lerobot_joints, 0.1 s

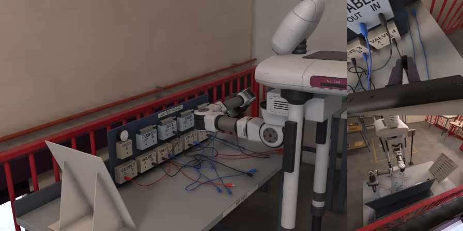R joints 1 86 86 98 134 91 -84, 720 -435 150, 63 -15 -76, -23 -97 0, 12. Torso joints 655. Base. Camera -361 1349 824, 61 -74 -29, -78 -62 -4
{"j1.pos": 1.0, "j2.pos": 86.0, "j3.pos": 85.7, "j4.pos": 97.9, "j5.pos": 133.5, "j6.pos": 90.7, "j7.pos": -83.6, "grip.pos": 11, "t1.pos": 654.7, "forward.pos": 0.0, "left.pos": 0.0, "turn_left.pos": 0.0}

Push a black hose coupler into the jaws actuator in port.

{"j1.pos": -5.3, "j2.pos": 87.0, "j3.pos": 84.0, "j4.pos": 105.8, "j5.pos": 131.8, "j6.pos": 96.6, "j7.pos": -87.8, "grip.pos": 0, "t1.pos": 654.7, "forward.pos": 0.0, "left.pos": 0.0, "turn_left.pos": 0.0}
